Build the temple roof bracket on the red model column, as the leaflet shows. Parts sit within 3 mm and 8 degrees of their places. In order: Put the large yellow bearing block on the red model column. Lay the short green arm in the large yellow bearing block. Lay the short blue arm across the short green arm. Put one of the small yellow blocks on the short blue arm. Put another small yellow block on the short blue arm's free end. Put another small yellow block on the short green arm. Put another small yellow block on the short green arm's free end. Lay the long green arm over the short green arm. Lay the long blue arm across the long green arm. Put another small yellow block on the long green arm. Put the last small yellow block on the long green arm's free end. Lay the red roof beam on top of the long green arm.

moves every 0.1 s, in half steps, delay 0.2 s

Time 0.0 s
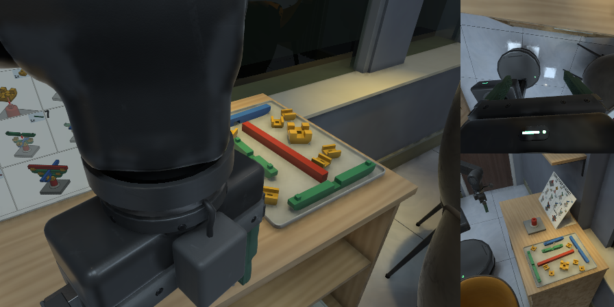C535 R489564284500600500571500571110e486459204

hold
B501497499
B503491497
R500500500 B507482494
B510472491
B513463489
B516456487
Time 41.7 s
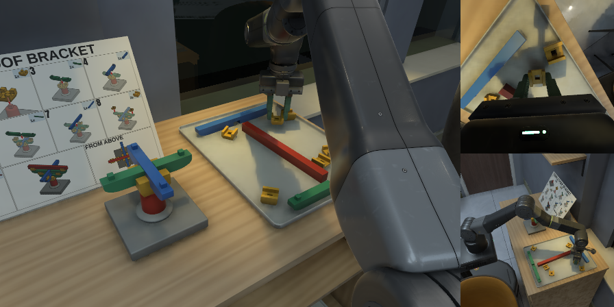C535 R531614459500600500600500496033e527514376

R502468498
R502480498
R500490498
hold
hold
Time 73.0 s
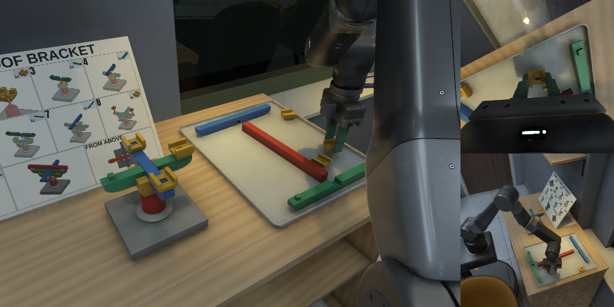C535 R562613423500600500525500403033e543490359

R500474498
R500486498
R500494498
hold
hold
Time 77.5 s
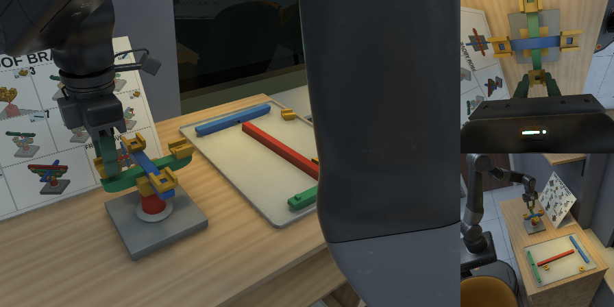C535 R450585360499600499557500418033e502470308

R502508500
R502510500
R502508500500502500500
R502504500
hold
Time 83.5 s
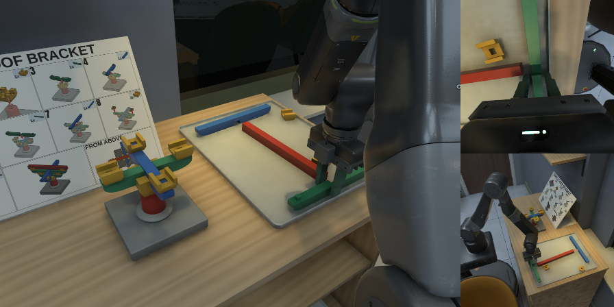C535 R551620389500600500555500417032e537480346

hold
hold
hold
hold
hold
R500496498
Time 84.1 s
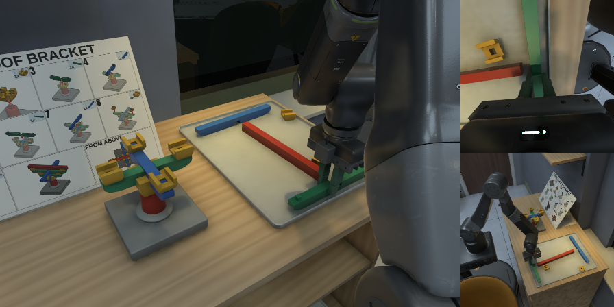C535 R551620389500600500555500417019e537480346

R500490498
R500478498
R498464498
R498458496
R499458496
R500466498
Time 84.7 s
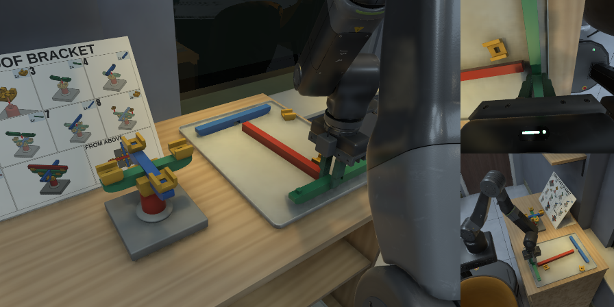C535 R551613388500600500555500417019e537476341

R500476498
R500486498
R500492498
hold
hold
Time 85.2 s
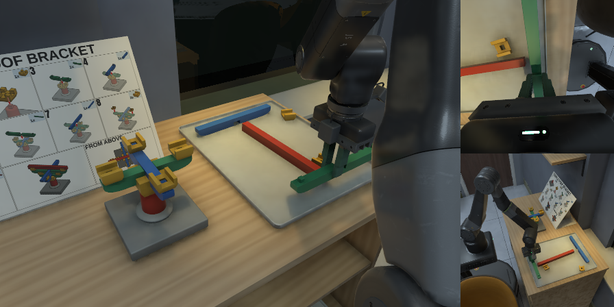C535 R551608388500600500555500417019e538473336

hold
R494494497
R485486494
R471474492
R456464488
R439454482
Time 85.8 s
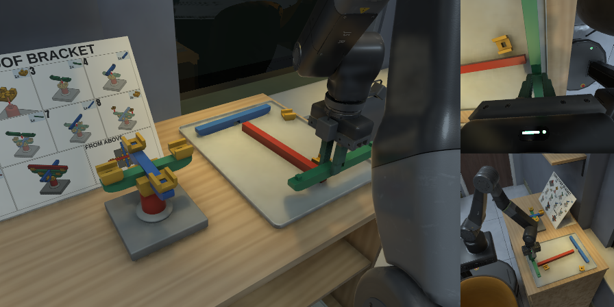C535 R547605388500600500555500417019e536472333

R426448477
R418446474
R414444477
R412446477
R410448477
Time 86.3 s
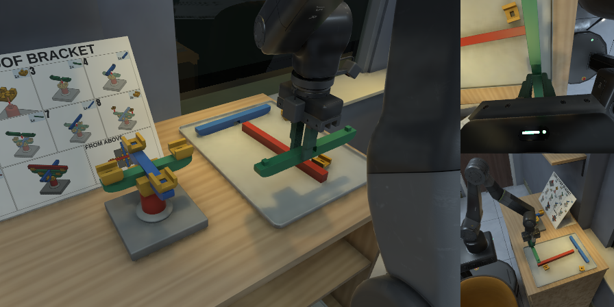C535 R527591382501600500555500416019e530466318

R409452480
R407454480
R406458478
R408462474
R404472472
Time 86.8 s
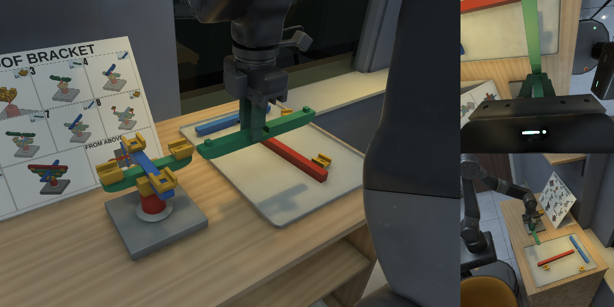C535 R503579377501600500555500417019e526463307

R399482471
R398490473
R402498472
R404502474498498502500
R408504476
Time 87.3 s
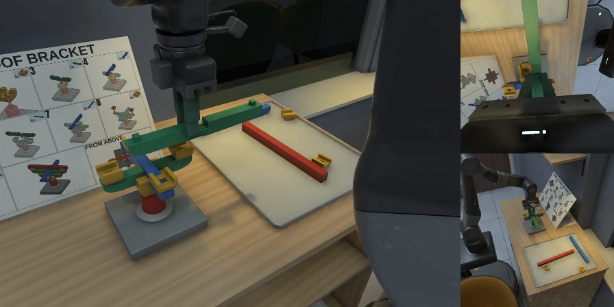C535 R476574369501600500555500417019e518464305

R425514481
R448524487
R473526495
R492522499
R500512500
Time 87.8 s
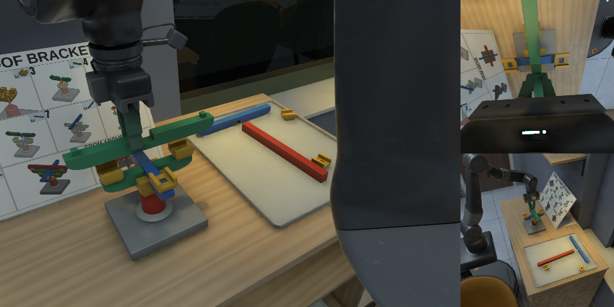C535 R458579365500600499556500417019e508467308

hold
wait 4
R504498499
hold
hold
hold
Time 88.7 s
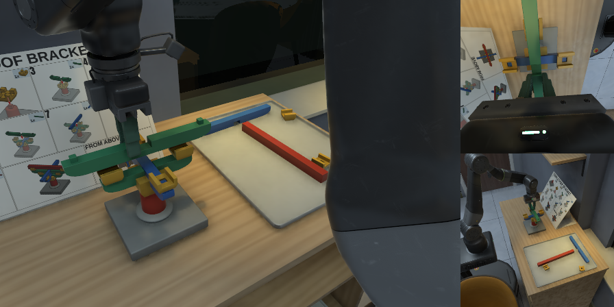C535 R458581365500600499556500417019e507468308

R502504498502500500500
R504510499
R504512499
R502512502
R502512500
R502512500
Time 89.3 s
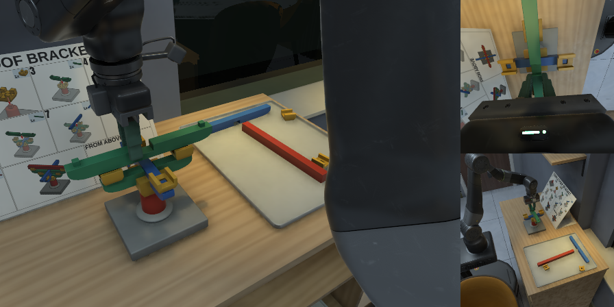C535 R459583365500600500556500417019e506468309

hold
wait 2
R502502498500500500515
R502502498500500500510
hold
hold
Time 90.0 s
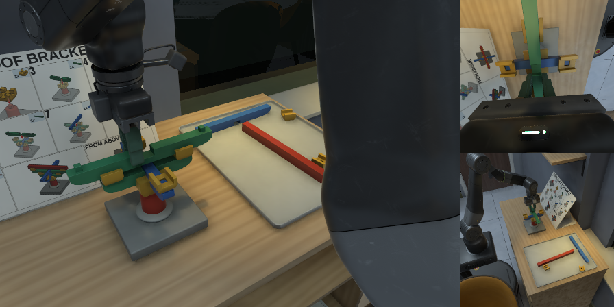C535 R459585366500600500556500417019e505469310

hold
R502498500
R502492500
R502484500
R502470500
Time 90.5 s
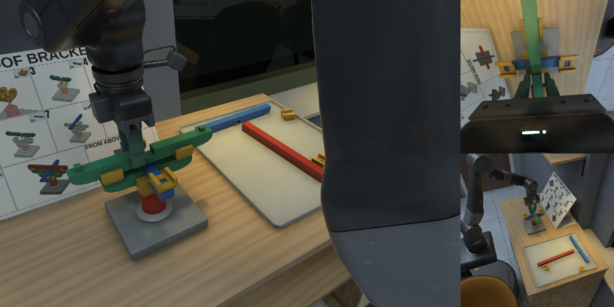C535 R459585366500600500556500417029e505469310

R500456500
R504454512500500500503
R514464530
R526476557
R537488580
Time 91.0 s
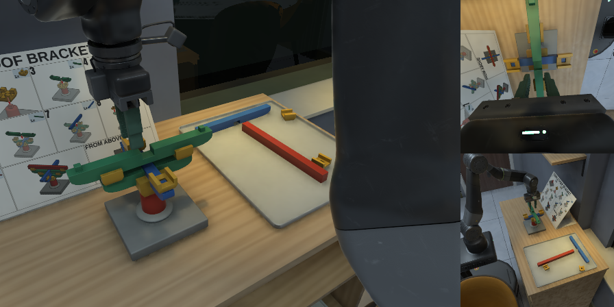C535 R460575369500600500556500417029e509467308

R543498595
R545504601
R546510603502498500500
R548514603
R545520599
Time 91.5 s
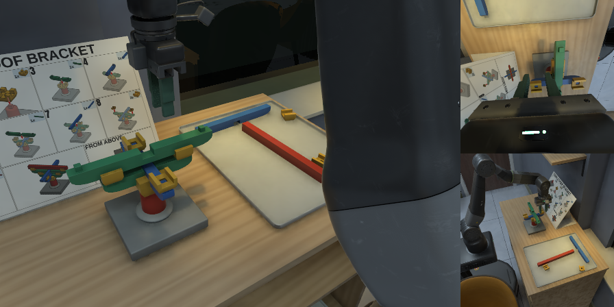C535 R471575394500600500556500417032e509472322

R543524595
R540530594
R539534596502498500500
R538540594
R540546592
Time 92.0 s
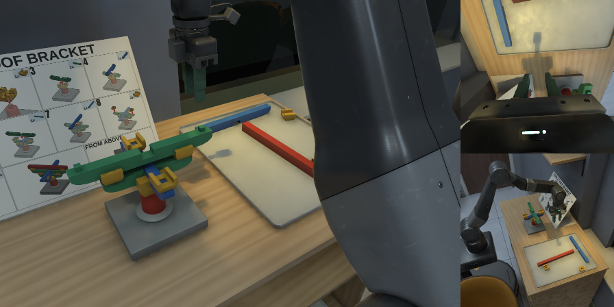C535 R482583421500600500557500418032e508483342

R540548590
R536546590500498500500
R533548586
R535556580
R533560564
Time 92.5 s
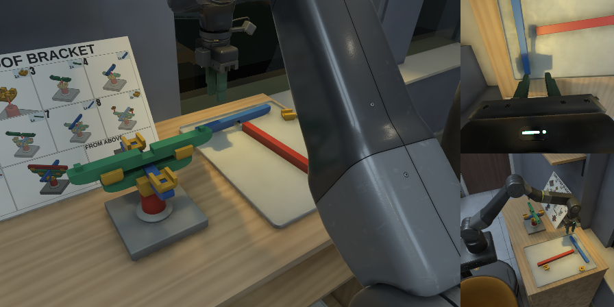C535 R492596446500600499558499419032e509501362

R522562548
R512552529
R506538511
R502520500
hold
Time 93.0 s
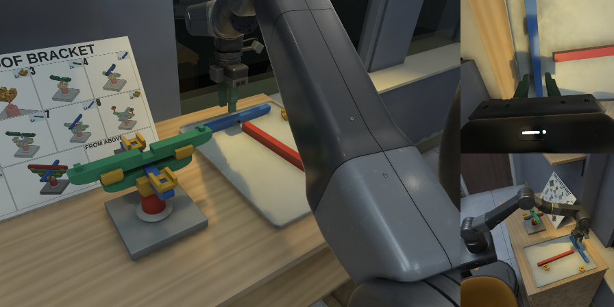C535 R497611458500600500558500419032e510517373

hold
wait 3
R498498498
hold
hold
R499498496
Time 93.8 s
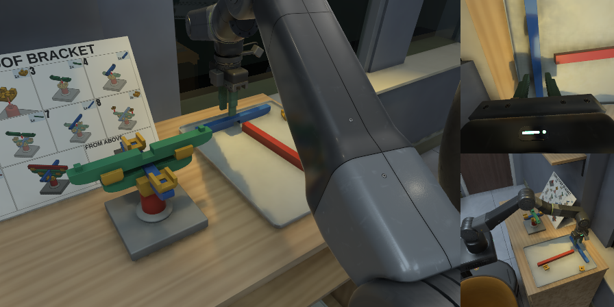C535 R497612458500600500558500419032e509517373

hold
R500498498
R500504498
R502512498
R502524498
R502532498
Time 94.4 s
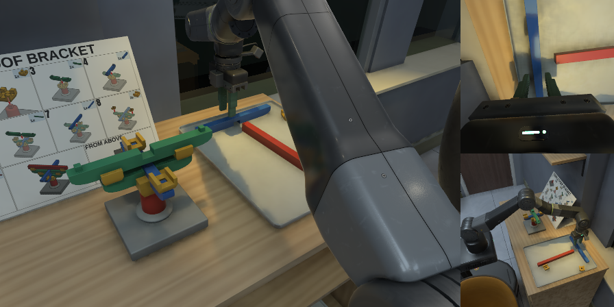C535 R497613458500600500558500419032e509517373

R500528498
R500516498
R500506498
hold
hold
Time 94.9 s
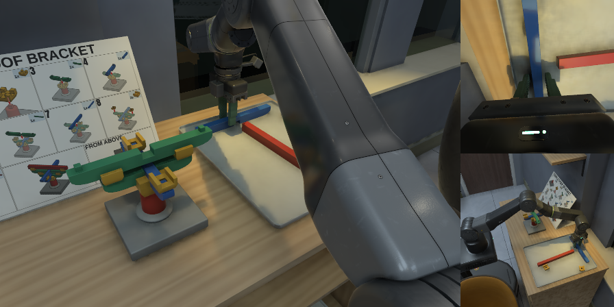C535 R497619458500600500558500419032e509520375

R500498498502500500477
hold
hold
hold
hold
hold
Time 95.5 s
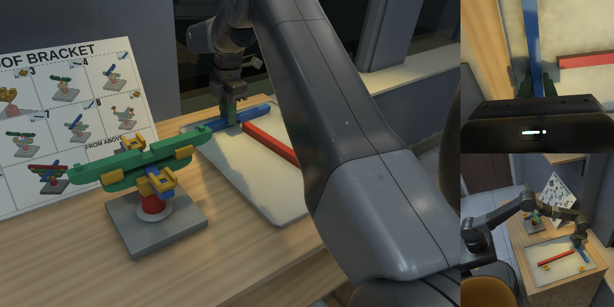C535 R497619458500600501558500418019e509520374

R500496498
R500490498
R500478498
R502464498
R502456498
R500456498
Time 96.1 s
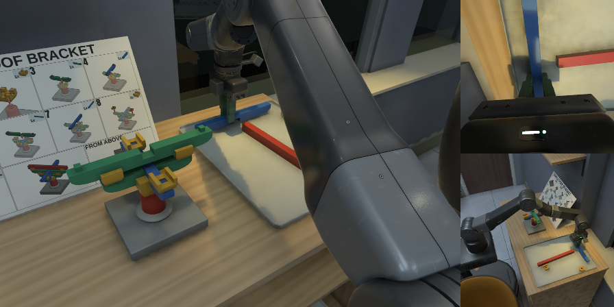C535 R497615458500600501558501419019e509518373

R500464498
R500474498
R500486498
R500494498
hold
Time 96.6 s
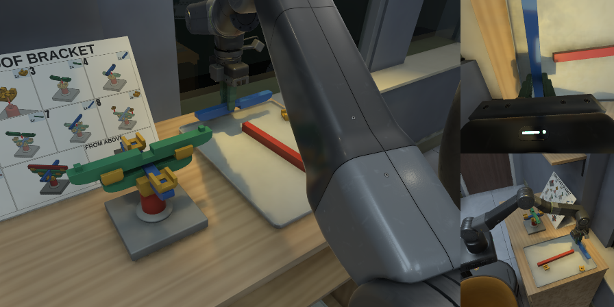C535 R497607458500600501558501419019e510514372

hold
R501490492500496500500
R502480484500490500500
R504464471500484500500
R505450457500476500500
R503438445500470500500
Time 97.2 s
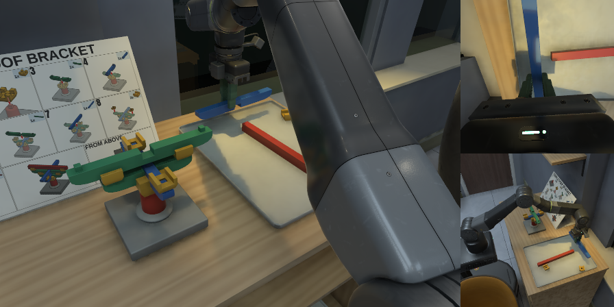C535 R498604455500600501564500423019e511510369

R500430436500466500500
R499430430498464500500
R499434428498462498500
R496438424500462498500
R492438420500462500500
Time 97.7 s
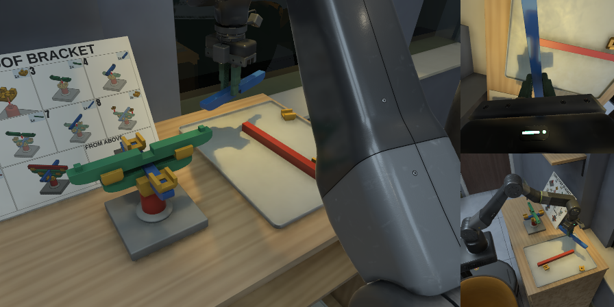C535 R498587438500600500585500447019e513491354

R487442417498462500500
R483450417498464500500
R479456418500464500500
R475462418500462498500
R471470415500462498500
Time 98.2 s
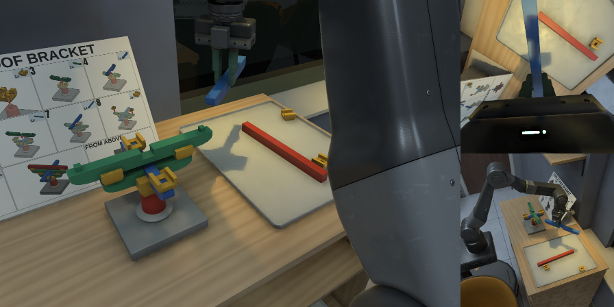C535 R494572416500600501598501480019e516475334

R467480414498464500500
R460486412498464500500
R457492415500464500500
R455496415500462500500
R453500415500462500500
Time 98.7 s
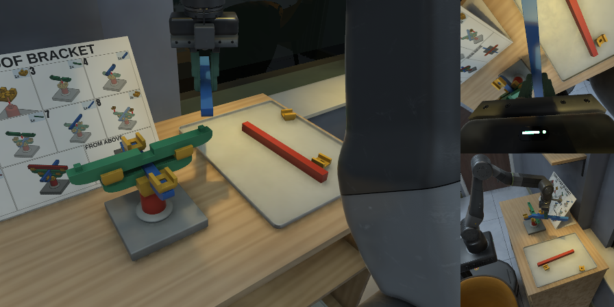C535 R484568393500600500599500515019e517467317

R453500415500464500500
R453500415498464500500
R455506419498464500500
R458514427500466500500
R471528447500480502500
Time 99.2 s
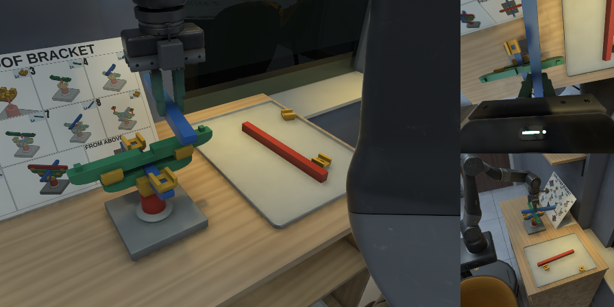C535 R471568371501600500588499548019e517464305

R484540468
R494538485
R498526496
R500512500500500500500
R502502500
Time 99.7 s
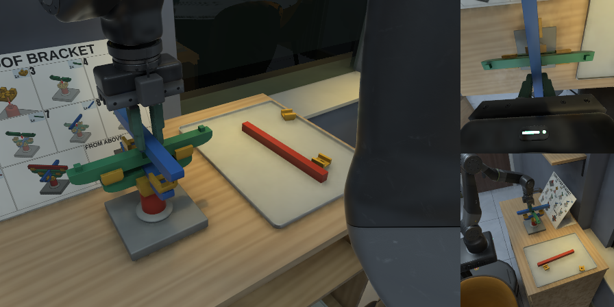C535 R466577363500600500583500556019e514465304

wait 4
R502498500
R502498502
hold
hold
hold
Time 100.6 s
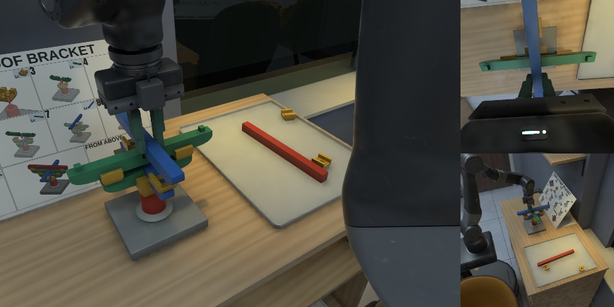C535 R467578363500600500583500556019e514465304

R502506500
R502512500
R502518500
R500520498
R500518498
R502514500
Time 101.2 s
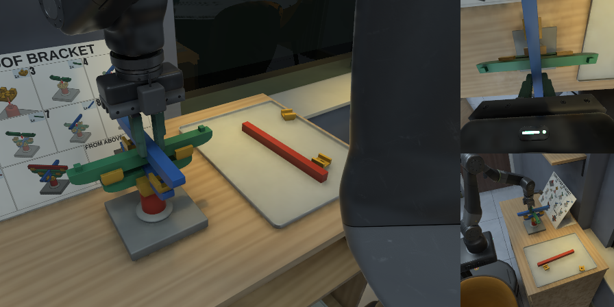C535 R467581363500600500583500556019e512466306

R502512500500500502500
R502512498
R502506498
hold
hold
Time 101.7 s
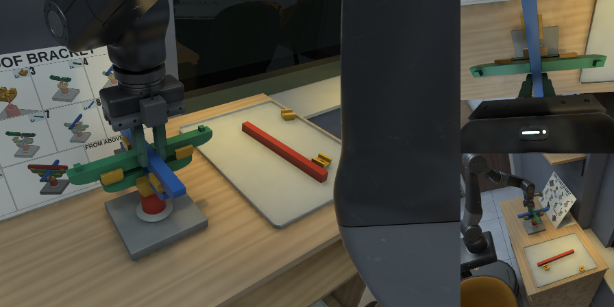C535 R467585363500600501583500556019e511466307

R500502500500500500515
R500502500500500500510
hold
hold
hold
R502498498
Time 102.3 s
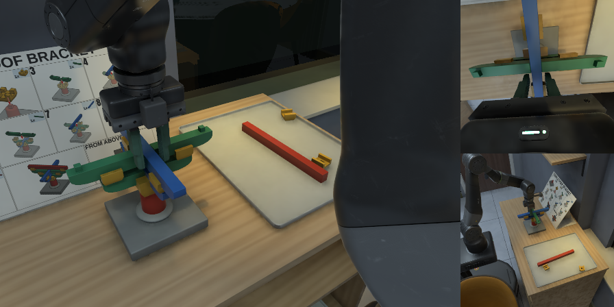C535 R466585363500600500583500556034e510466307

hold
hold
R502494500
R502484498
R502470498
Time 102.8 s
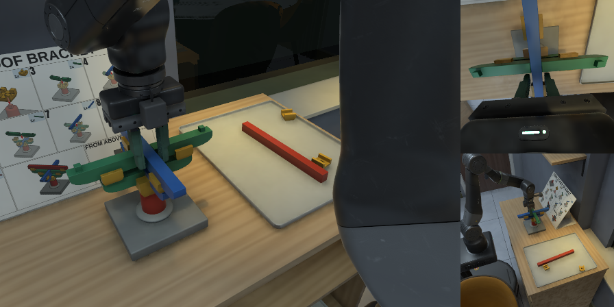C535 R467585363500600500583500556029e511466307

R502456500
R509454511500504500517
R524464527500508500500
R534478546500518500500
R544490561500528500500
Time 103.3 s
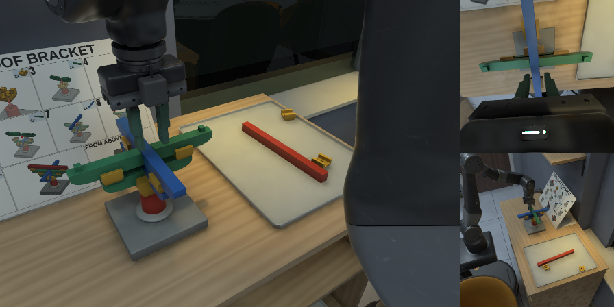C535 R469575366499600501585500553029e516464304

R549496570500536500500
R550500574500538500500
R550502574500538498500
R552504572500538498500
R551504570502538500500
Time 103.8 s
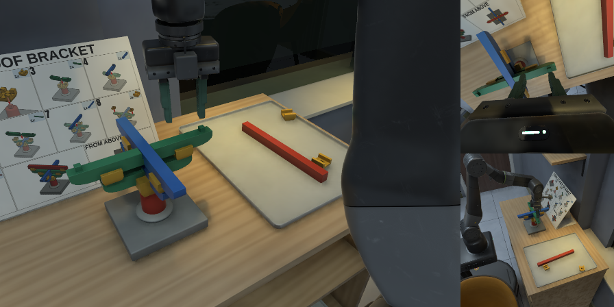C535 R481574385500600500597500524046e516467314

R552504572502538500500
R552506572500538500500
R552508572500538500500
R551510570502538500500
R551514568502538500500
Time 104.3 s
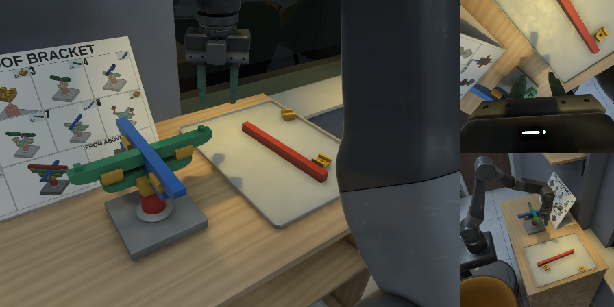C535 R495576405500600500599500488046e518471327

R551518568502538500500
R553520570500538500500
R551520568500538500500
R549522568502538500500
R547524567502538500500
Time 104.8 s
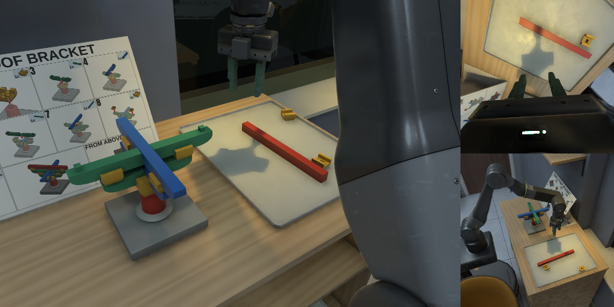C535 R509581424499600500588500453046e520479342

R547526567500538500500
R547526565500538500500
R545530565502538498500
R545530565502538498500
R547530565502538500500
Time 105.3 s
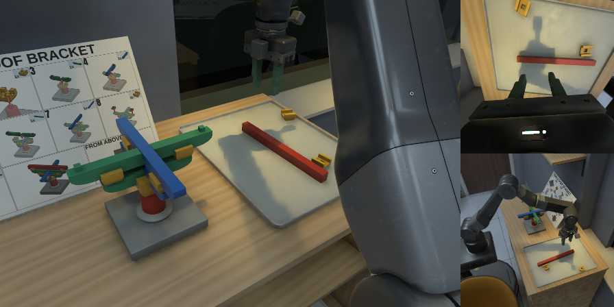C535 R522588443500600500566500425046e524492358

R549530566502538500500
R549530564502538500500
R546534563502538500500
R544540559500536500500
R537548552500526500500
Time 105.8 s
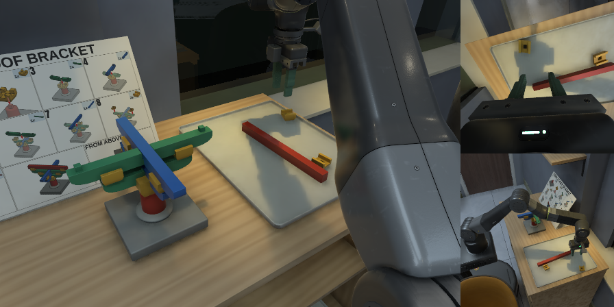C535 R535597461500600500535500406046e530509373

R529554541502512500500
R517548524
R507534509
R502518502
R500506498
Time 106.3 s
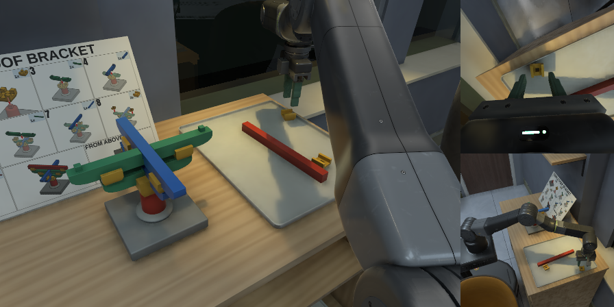C535 R542610471500600500523500403046e533525382

hold
hold
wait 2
R498498496
hold
R498496496
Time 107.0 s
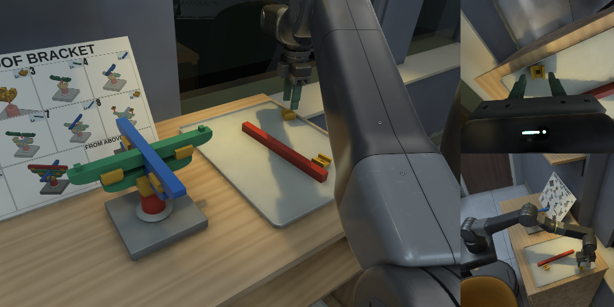C535 R542611471500600500523500403046e533525382

hold
hold
hold
R501504496
R501514496
R499526496
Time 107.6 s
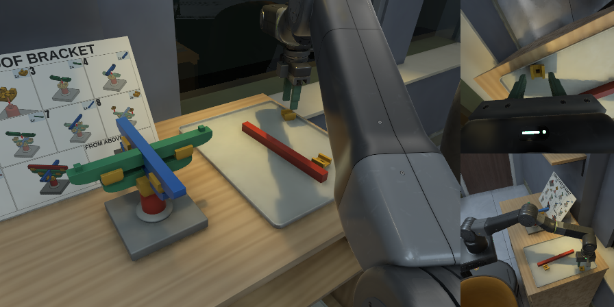C535 R542612470500600500524500403046e533525382

R498532498
R500528498
R501520496
R501508496
hold
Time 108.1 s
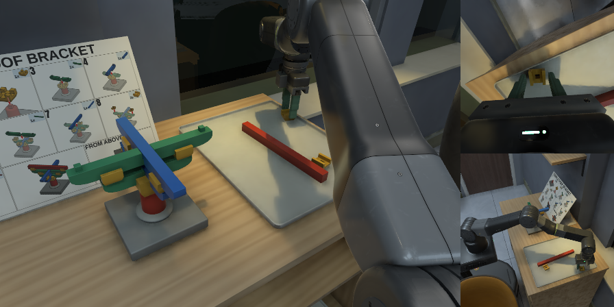C535 R542619470500600500523500403046e533528383

hold
R498498498500500500477
hold
hold
hold
hold
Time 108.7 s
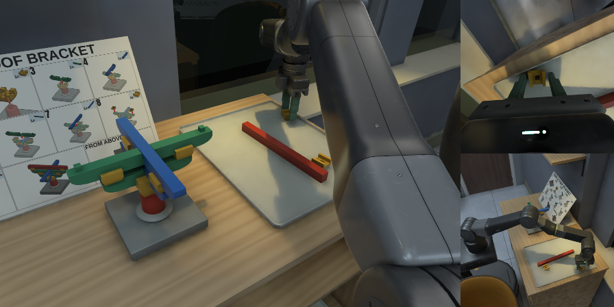C535 R542620470500600500523500403033e532528383

hold
R499494496
R499490496
R500478498
R498466498
R498458498
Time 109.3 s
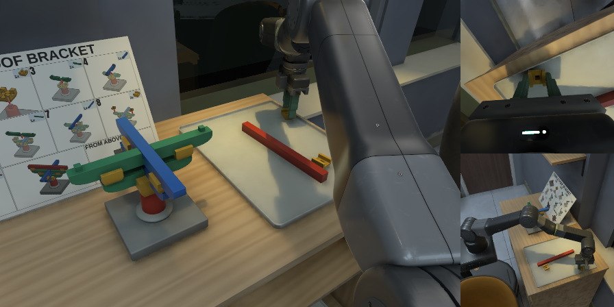C535 R542618470500600500523500403033e533527383

R498456498
R500460498
R500472498
R499484496
hold
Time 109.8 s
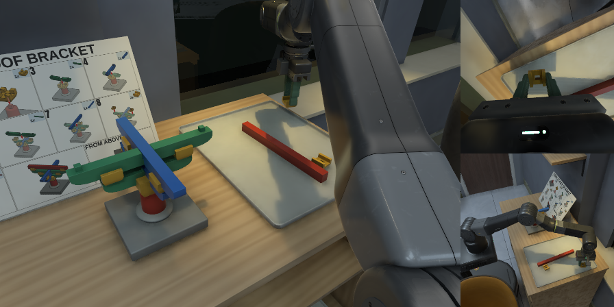C535 R541608470500600500524500403033e533523381

hold
hold
R495492493
R490484483500498500500
R480468470500496500500
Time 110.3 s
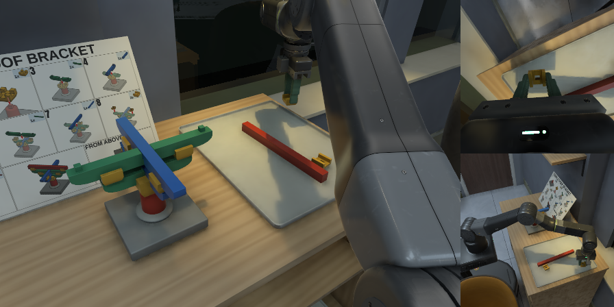C535 R541607470500600500523500403033e532522380

R472458457500494500500
R463442444500492500500
R455434431500490500500
R454432425500490500500
R454436421498490500500
